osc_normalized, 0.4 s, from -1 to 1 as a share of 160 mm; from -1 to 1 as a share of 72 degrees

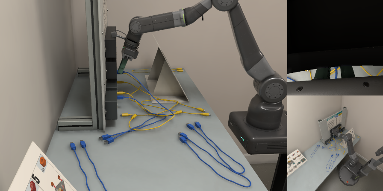R 701 -178 185, 37 0 -93, 0 -100 0, 15. Base. Camera 713 1087 613, -9 -91 -40, -100 9 2

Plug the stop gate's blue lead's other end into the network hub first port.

[-0.012, -0.001, -0.006, 0.001, 0.009, 0.000, 0.51, 0.000, 0.000, 0.000]
